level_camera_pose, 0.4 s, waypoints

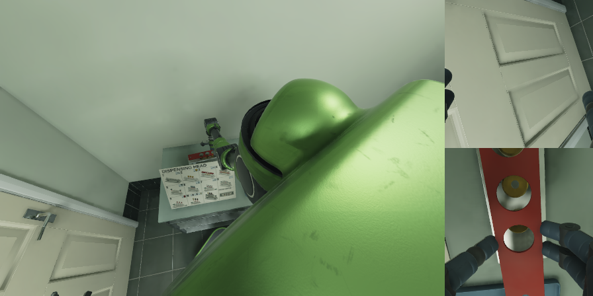R -62 899 594, -4 100 5, -24 -5 97, 40, tips 0 -29 145, 12 29 146, -12 29 146. L -570 806 -164, -65 71 28, 65 71 -28, 126, tips 0 75 145, 12 -74 147, -12 -74 147. Base. Head -52 55. Camera 1003, 0 82 57, 100 0 0
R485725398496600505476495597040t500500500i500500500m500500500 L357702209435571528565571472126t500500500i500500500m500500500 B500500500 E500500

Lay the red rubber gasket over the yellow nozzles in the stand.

R484725398497600501476498597025t500520494i500482495m500482495 L358702209
